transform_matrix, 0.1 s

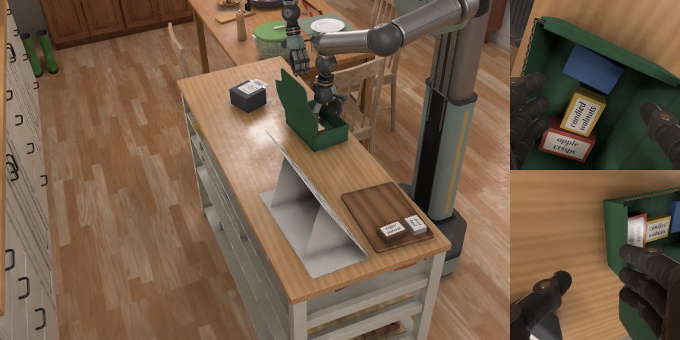R 476 -242 169, 6 38 -92, -4 93 38, 44, tips 0 -31 145, 23 30 147, 0 30 147, -23 30 147. L 487 31 102, 0 0 -100, 91 40 0, 85, tips 0 52 145, 23 -52 146, 0 -51 147, -23 -51 147. Base. Camera 1268 1581 1259, -23 -74 -63, -93 35 -7
right matrix: -0.997 -0.041 0.060 0.476 -0.015 0.925 0.379 -0.242 -0.071 0.377 -0.923 0.169; gripper: 0.044; thumb: 0.000 -0.031 0.145; index: 0.023 0.030 0.147; middle: 0.000 0.030 0.147; ring: -0.023 0.030 0.147
left matrix: -0.404 0.915 0.003 0.487 0.915 0.404 -0.002 0.031 -0.003 0.002 -1.000 0.102; gripper: 0.085; thumb: 0.000 0.052 0.145; index: 0.023 -0.052 0.146; middle: 0.000 -0.051 0.147; ring: -0.023 -0.051 0.147
base: 0.000 0.000 0.000

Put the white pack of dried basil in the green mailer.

right matrix: -0.997 -0.041 0.059 0.476 -0.015 0.926 0.377 -0.243 -0.070 0.375 -0.924 0.169; gripper: 0.045
left matrix: -0.403 0.915 -0.001 0.481 0.915 0.403 0.000 0.075 0.000 -0.001 -1.000 0.111; gripper: 0.086; index: 0.023 -0.051 0.146
